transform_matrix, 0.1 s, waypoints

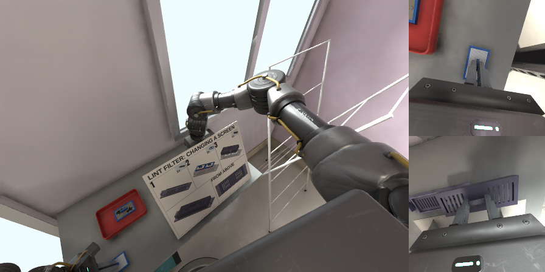R 597 -182 960, 10 3 -99, 28 -96 0, 35. L 287 235 903, 13 -40 -91, -95 -31 0, 5. Base. Camera 124 -30 1591, 64 -26 -73, -38 -93 0
right matrix: 0.955 0.279 0.102 0.597 0.277 -0.960 0.028 -0.182 0.106 0.001 -0.994 0.960; gripper: 0.035
left matrix: 0.279 -0.952 0.128 0.287 -0.864 -0.307 -0.399 0.235 0.419 0.000 -0.908 0.903; gripper: 0.005
base: 0.000 0.000 0.000

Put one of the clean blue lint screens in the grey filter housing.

right matrix: 0.956 0.274 0.101 0.597 0.273 -0.962 0.028 -0.182 0.105 0.001 -0.994 0.961; gripper: 0.000
left matrix: 0.283 -0.950 0.128 0.287 -0.861 -0.311 -0.403 0.235 0.423 0.004 -0.906 0.904; gripper: 0.000
